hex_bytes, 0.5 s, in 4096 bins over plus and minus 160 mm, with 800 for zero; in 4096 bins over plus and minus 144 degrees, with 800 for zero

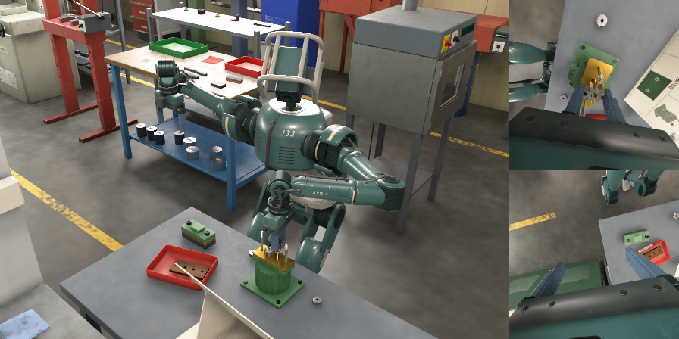R -300 702 1554, 0 100 0, 76 0 -65, 110. L 74 886 1099, 0 100 0, -52 0 -85, 33. Base. Camera 1867, 0 50 87, 100 0 0

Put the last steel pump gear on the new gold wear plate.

8008008008008008000008027F5861800800800FFF800800800
